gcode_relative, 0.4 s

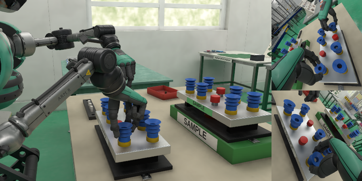R 401 -268 112, -1 1 -100, 83 56 0, 34, tips 16 19 124, 25 67 126, 6 69 125, -10 43 56, -22 42 51. L 461 -17 165, 2 -6 -100, -37 93 -7, 25, tips 15 -27 124, 23 -66 125, 6 -67 125, -10 -40 66, -21 -39 60. Base. Camera 244 -836 373, 31 92 -26, 95 -32 0

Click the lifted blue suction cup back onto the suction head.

T1 G91 G1 X0.0 Y0.0 Z8.6 A0.0 B0.0 C0.0 S57.8
T1 M100 (thumb) -1.0 -10.4 0.1
T1 M100 (index) -0.9 15.5 0.2
T1 M100 (middle) 0.0 12.3 0.1
T1 M100 (ring) 0.3 -2.0 3.9
T1 M100 (little) -0.2 -0.7 4.0
T2 G91 G1 X0.0 Y0.0 Z0.0 A0.0 B0.0 C0.0 S24.6
